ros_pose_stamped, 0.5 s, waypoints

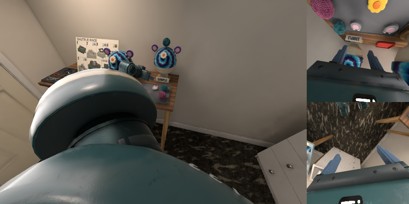R 417 0 1269, 0 0 -100, 0 100 0, 110. L 322 605 986, 67 40 -62, -52 86 -1, 62. Base. Head 61 44. Camera 69 72 1336, 35 62 -70, 87 -49 0
right_pose: {position: {x: 0.4165, y: 0.0000, z: 1.2688}, orientation: {x: 0.000, y: 1.000, z: 0.000, w: 0.001}}
right_gripper: {position: 0.1100}
left_pose: {position: {x: 0.3222, y: 0.6050, z: 0.9857}, orientation: {x: -0.243, y: 0.867, z: 0.113, w: 0.420}}
left_gripper: {position: 0.0621}
base: {forward: 0.0000, left: 0.0000, turn_left: 0.000}
head: {pan: 1.063, tilt: 0.775}

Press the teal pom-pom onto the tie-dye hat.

right_pose: {position: {x: 0.4166, y: -0.0002, z: 1.2688}, orientation: {x: 0.000, y: 1.000, z: 0.000, w: 0.000}}
left_pose: {position: {x: 0.4262, y: 0.5627, z: 0.9241}, orientation: {x: -0.215, y: 0.927, z: 0.070, w: 0.300}}
head: {pan: 1.061, tilt: 0.775}
